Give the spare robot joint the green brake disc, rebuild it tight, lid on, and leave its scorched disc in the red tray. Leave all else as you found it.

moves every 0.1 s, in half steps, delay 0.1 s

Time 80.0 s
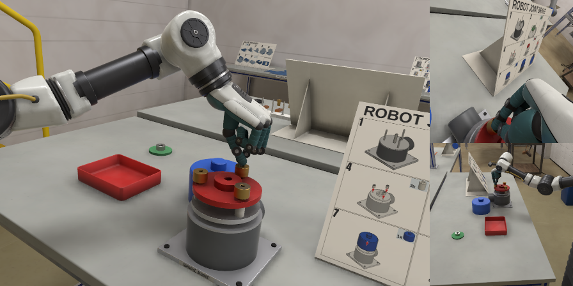C520 R517555389500600502599500483000t510546620i519540621m506544567r490540559l478540553e420532365

R494496497500500500500t505495504 B500500500
Rt505501502l501500502
Rt503502499i500498499
Rt502507497i501492497m500500499r499500498l501500499
Rt502510496i502489496m500500497r500500497l500500497
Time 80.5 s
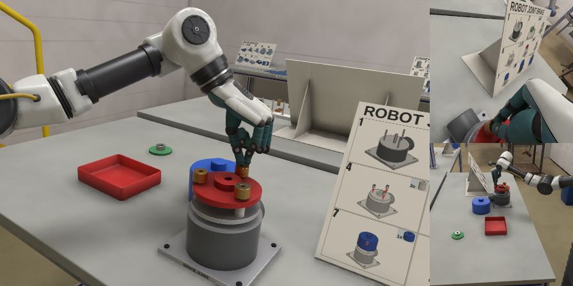C520 R517554389501600502599500483000t514540624i517550625m506544574r491540566l479539560e420532365

Rt502512497r500500497
Rt505520493i503485493m500500497r500500497l500500497
Rt506515495i501491496m500500497r500500497l501501498
R498500496t505502500i499503501m500500497l501501498
Rr500501499l500501499
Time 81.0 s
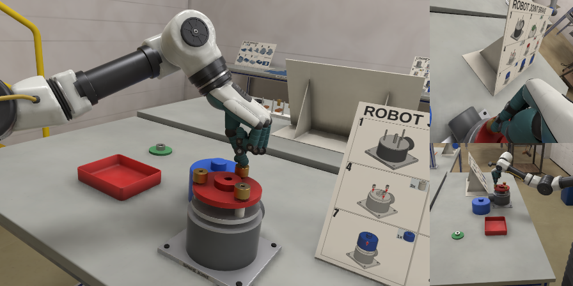C520 R517555389500600502599500483000t511551620i519537620m506544569r490540561l479540555e420533365

Rt505499501i499503501
Rt505495503i499506503l500500501
Rt505494503i498508503m500500501r500500501
R496496498t505491503i498512504m500500502r500500502l500499502
R494496497498500500500t505482504i497522506m500500504r500499503l500499503
R494494497t505473504i496532505m500499505r500499504l500499503
R492492497498500500500t505471504i496535505l500500503
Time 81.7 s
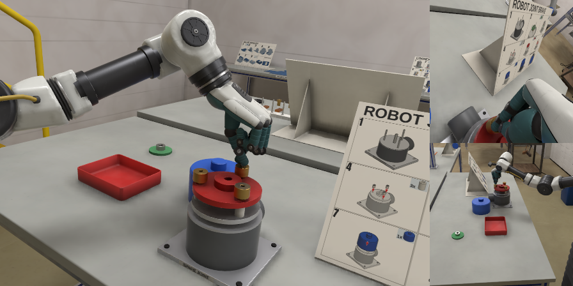C520 R516555389500600501599500483000t509546621i518543623m506544571r490540563l479539557e420533365

R492498497498500502500i498523500m500500502
Rt501493500l500500501
Ri500502499
hold
hold
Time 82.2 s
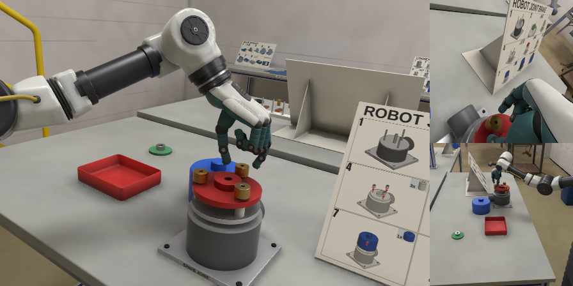C520 R516555388499600500599501483023t515521624i515573625m506544574r490540566l479539560e420533365

hold
hold
R498502498
R498508498
R498512498
R498510498
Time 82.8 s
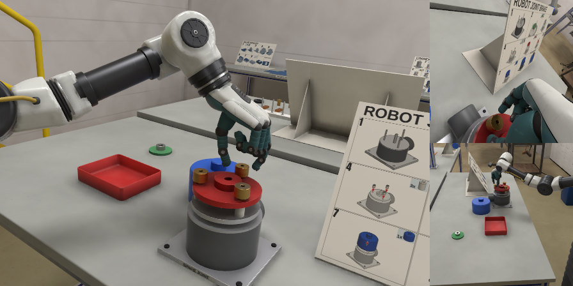C520 R516556388499600500599501483023t515521624i515573625m506544574r490540566l479539560e419533365

R498510498500500498500
R498508500
R498504500
hold
hold
